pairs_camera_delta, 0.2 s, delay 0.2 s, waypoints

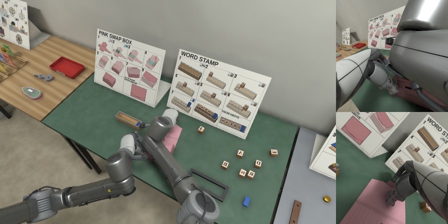R 12 56 1102, 12 45 89, 33 -86 39, 15, tips 16 29 122, 18 74 124, 7 47 80, -11 43 71. L -112 147 985, 38 30 88, 31 85 -42, 15, tips 16 -29 122, 18 -72 123, 7 -47 80, -11 -43 71. Base. Camera 918, -6 -61 -79

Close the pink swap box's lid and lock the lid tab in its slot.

R: position x=-6 y=+14 z=-6 rotation rx=-2.7 ry=-0.7 rz=+0.6 grip=-1 thumb thumb_x=+0 thumb_y=-1 thumb_z=+0 index index_x=+0 index_y=-2 index_z=+0 middle middle_x=+0 middle_y=+0 middle_z=+0 ring ring_x=+0 ring_y=+0 ring_z=+0 | L: position x=+1 y=+5 z=+7 rotation rx=+0.2 ry=-0.6 rz=+0.2 grip=+8 thumb thumb_x=-2 thumb_y=+9 thumb_z=+3 index index_x=+0 index_y=+0 index_z=+0 middle middle_x=+0 middle_y=+0 middle_z=+0 ring ring_x=+0 ring_y=+0 ring_z=+0 | base forward=+0 left=+0 turn_left=+0.0
